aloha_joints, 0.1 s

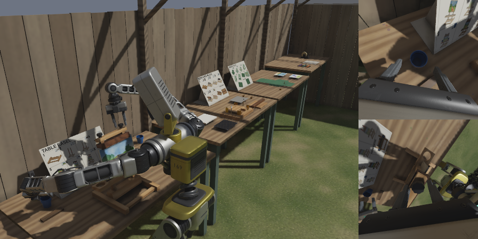R joints 118 10 -92 71 127 -108 -67, 409 -14 385, -22 -1 -98, -71 -68 16, 45. L joints 83 63 -108 60 -40 47 -72, 563 423 93, 46 -45 -77, -70 -71 0, 82. Torso joints 367. Base. Camera -760 1025 1036, 55 -75 -38, -81 -59 0
[1.455, 1.098, -1.880, 1.054, -0.689, 0.820, -1.253, 0.75, 2.062, 0.173, -1.597, 1.231, 2.218, -1.883, -1.171, 0.41, 0.367, 0.000, 0.000, 0.000]

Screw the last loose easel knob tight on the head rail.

[1.452, 1.097, -1.879, 1.052, -0.688, 0.819, -1.255, 0.75, 2.059, 0.175, -1.593, 1.233, 2.216, -1.882, -1.599, 0.41, 0.369, 0.000, 0.000, 0.000]
